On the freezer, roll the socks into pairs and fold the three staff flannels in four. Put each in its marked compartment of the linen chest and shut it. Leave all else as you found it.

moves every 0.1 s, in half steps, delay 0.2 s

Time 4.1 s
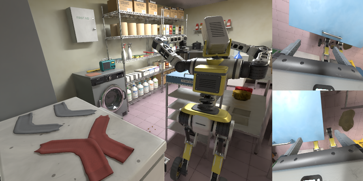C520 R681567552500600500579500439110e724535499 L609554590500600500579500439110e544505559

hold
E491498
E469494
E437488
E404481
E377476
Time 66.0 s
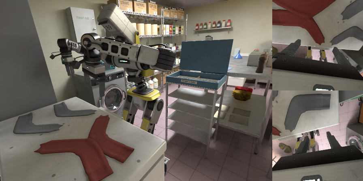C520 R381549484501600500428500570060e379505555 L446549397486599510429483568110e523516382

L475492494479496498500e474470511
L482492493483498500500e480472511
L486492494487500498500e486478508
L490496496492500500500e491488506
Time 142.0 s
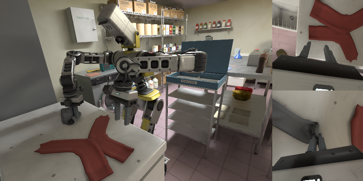C520 R404595421500600500599500484009e389518488 L480571363488598487427500569045e556522388

R484486510492518472500
R486492508492520474500
R487494507490522476500
R484494507489522477500
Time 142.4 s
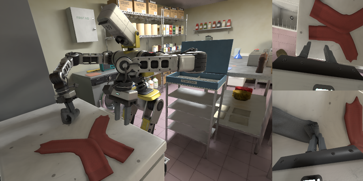C520 R401591423521597493593478472008e382521497 L480571363488598487427500569045e556522388

R483496508489524477500
R483494508489524477500
R484496510489524477500
R484498510489522477500e484516546
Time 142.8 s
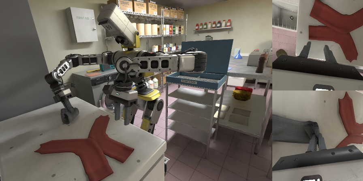C520 R397589424536591481582459460008e378525506 L480571363488598487427500569045e556522388

R484500512488524479500e485512545
R483500511485524481500e486514552
R484502512485524484500e489522552
R486506514485526484500
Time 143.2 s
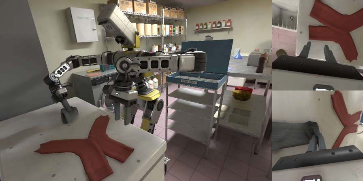C520 R394589427545582466566443451008e374529516 L480571363488598487427500569045e556522388

R486512514483526483500
R486516514483526483500
R487516513483526486500
R488516514485524487500
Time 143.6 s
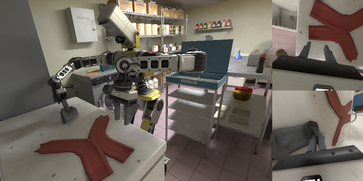C520 R391590430547571448549430448008e373534528 L480571363488598487427500569045e556522388

R491514514487518490500
R493510510493512493500
R496504504496506496500
hold
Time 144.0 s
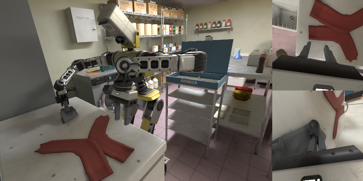C520 R388594432543560433533420449008e373539538 L480571363488598487427500569045e556522388

R500500500
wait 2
R499502501
R497502506
R494502511501500501500
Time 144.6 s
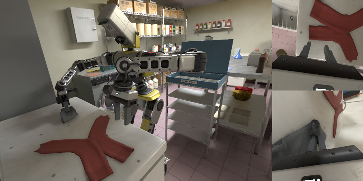C520 R388594433542558430530419450008e373540540 L480571363488598487427501569045e556522388

R494504514
R494504511
hold
hold
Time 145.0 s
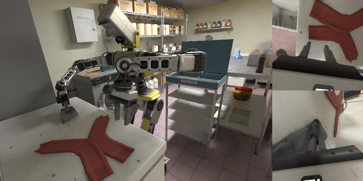C520 R386595435542559431531419449008e373540541 L480571363488598487427501569045e556522388

R499500501
hold
hold
hold
R501500496500500500503
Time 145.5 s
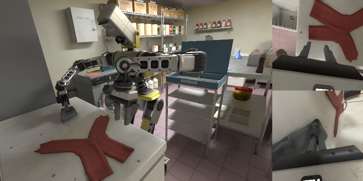C520 R386595436542559431531419450008e373540542 L480571363488598487427501569045e556522388

R504498493500500500514
R503494494
R503492497500500500508
R501490499
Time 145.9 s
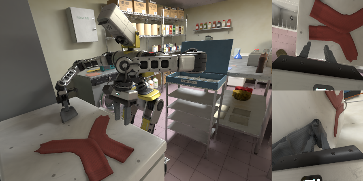C520 R387595435542559431531419449022e373540541 L480571363488598487427501569045e556522388

R500488500
R497486506
R496484510
R491480514
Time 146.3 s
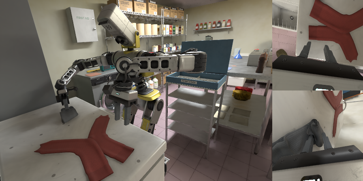C520 R386592435542559431531419449030e373539542 L480571363488598487427501569045e556522388

R488478520
R484476524
R484478527
R490488518
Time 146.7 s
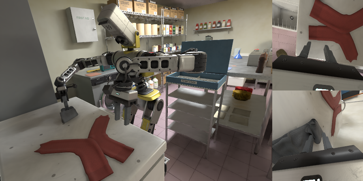C520 R384588439541559431530419449030e373537545 L480571363488598487427500569045e556522388

R497496506
hold
hold
hold
R501496499503498503505
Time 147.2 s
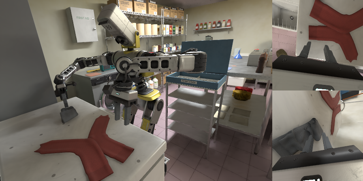C520 R383586441542559431531419449030e374536548 L480571363488598487427501569045e556522388

R501492496508496506506
R504488490517494512500
R507486487522492517504
R509484486525492520500
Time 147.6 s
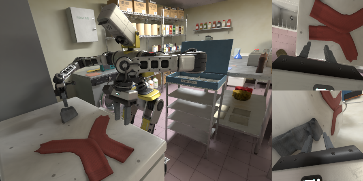C520 R383584441541563434534423447036e374535547 L480571363488598487427501569045e556522388

R509486489527490519505
R510490487527490519500
R510494487525490520504
R512496486525490520500e507456441
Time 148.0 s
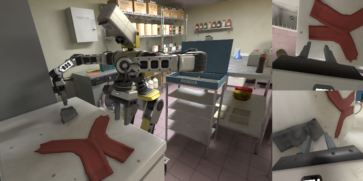C520 R385581438535580451548439436045e372527538 L480571363488598487427501569045e556522388

R510496487525492520504e509458438
R510496487527492522500
R512500486527490522500
R513504485525490520500
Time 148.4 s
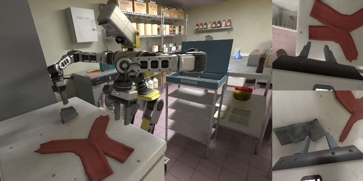C520 R387580435525592469560460430053e373519525 L480571363488598487427501569045e556522388

R513506485524492522500
R514508483522494523500
R516514482522494523504
R516520479524492524500
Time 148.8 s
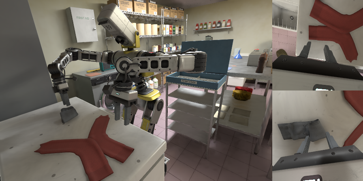C520 R390581432511599488569484429053e377513511 L480571363488598487427501569045e556522388

R514522480524492524500
R512524486522492523497
R507528493521494522500
R503540497514496517500
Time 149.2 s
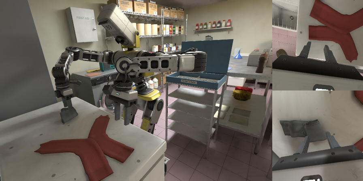C520 R393585428493600506573509433057e385511495 L480571363488598487427501569045e556522388

R501550499507498510500
R500544500504500504500
R501530499
R501514499
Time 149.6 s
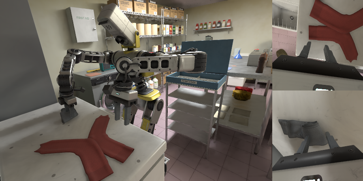C520 R394594427483597516573523436054e391515486 L480571363488598487427501569045e556522388

hold
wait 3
R500502500
R500504500
R500506500
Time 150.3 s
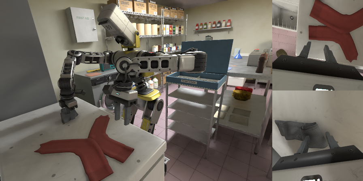C520 R394597427482597516573524436054e392517484 L480571363488598487427501569045e556522388

R500506500
R500506500
R500506500
R500506500
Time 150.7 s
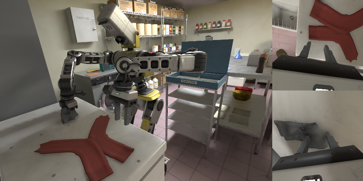C520 R394598427482597516573524436054e392518484 L480571363488598487427501569045e556522388

hold
hold
R500502500
hold
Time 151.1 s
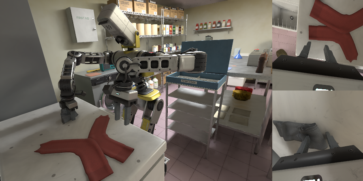C520 R394599427482597516573524436054e392518484 L480571363488598487427501569045e556522388

hold
R499502501500500500494
hold
R497502503500500500488
R496500504
R494500503500500500482
R494500503
R497502503500500500484
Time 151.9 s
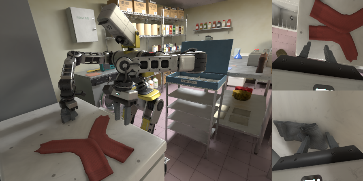C520 R393599428482597516573524436054e392518485 L480571363488598487427500569045e556522388

R497502503
R497504503499500499490
R497504503499500499490
R497504503500500500495
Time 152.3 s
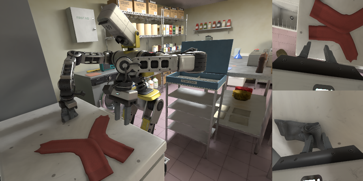C520 R392599428482597516573525436030e391518485 L480571363488598487427501569045e556522388

R496504504500500500500
R496504504500500500492
R496504504
R497506503499500499496
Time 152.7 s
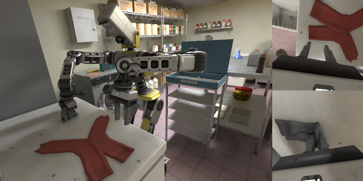C520 R391599429481597516573525436011e390518486 L480571363488598487427500569045e556522388

R496506504
R496504504501500499500
R494504506
hold
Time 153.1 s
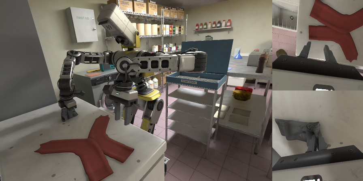C520 R391599429482597515573524436009e390518487 L480571363488598487427500569045e556522388

R497506503
hold
hold
R504502496499500499500
R510498490497502497500
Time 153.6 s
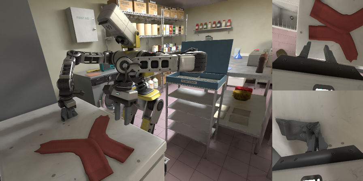C520 R390599430482597516573524436009e390518487 L480571363488598487427500569045e556522388

R519492482494502494500
R524486476492502491500
R519482482487504487500
R507482493482504481500
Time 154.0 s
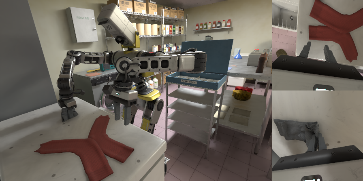C520 R393597427485598514573520435008e390518487 L480571363488598487427501569045e556522388

R499482504479504478500
R493480510478504477500
R490482515478504474500
R487484518478506474500
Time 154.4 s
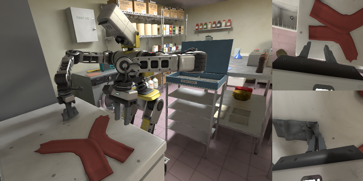C520 R394593426498600501573502431008e386517493 L480571363488598487427500569045e556522388

R486488520478506477500
R487490521476508478500
R487490524476510478500
R487490527476510478500
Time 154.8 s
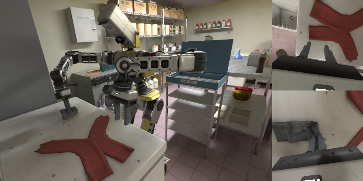C520 R392590430516597483568477430008e378519508 L480571363488598487427500569045e556522388

R485492528478510480500
R485492531478510480500
R485494531478510480500
R484496529478510480500
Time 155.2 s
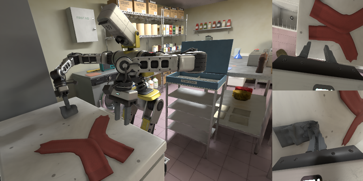C520 R389588436528589465557455432008e373523524 L480571363488598487427500569045e556522388

R484500529482508484500
R484502529483508488500
R484506527483508488500
R484510527483508488500
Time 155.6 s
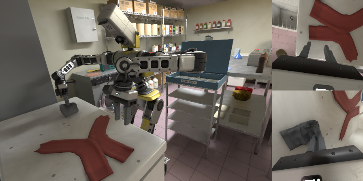C520 R385587443536579450546438436008e372529539 L480571363488598487427500569045e556522388

R484514527483508488500
R484518527485508490500
R485522528485508490500
R487522527485508490500
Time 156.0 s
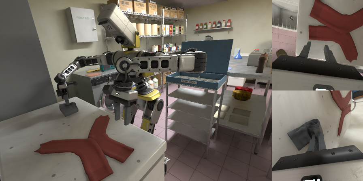C520 R382590449538568438537427442008e374534550 L480571363488598487427500569045e556522388

R488518520489506491500
R491512511493504496500
R496506504
R500502503
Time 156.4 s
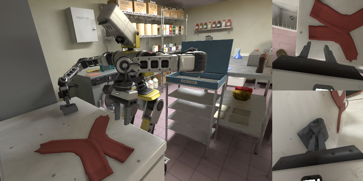C520 R379594454539560430529420448008e377538558 L480571363488598487427500569045e556522388

hold
R500500500
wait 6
R499500501
R496500504499500499500
R493502513499502499500
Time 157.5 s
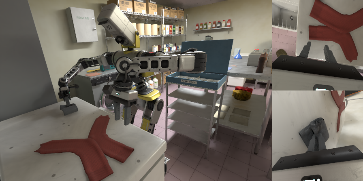C520 R379594454539559429529419448008e377538558 L480571363488598487427501569045e556522388

R491502517
R490502518500504500500
R490502518
R493500515
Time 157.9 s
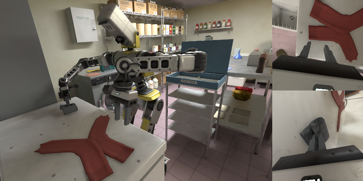C520 R377594456539558429528419449008e378538560 L480571363488598487427501569045e556522388

R496500510
hold
hold
hold
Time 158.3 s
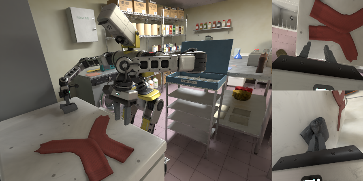C520 R376595459537558428527419448008e379538563 L480571363488598487427501569045e556522388

R501498496500502500505
R504498493500502500512
R507496493
R506494494500500500510
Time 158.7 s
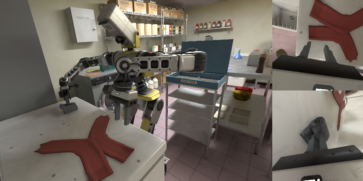C520 R376594459537558428527419448020e379538563 L480571363488598487427501569045e556522388

R501490496
R499490499
R499488501
R497488506
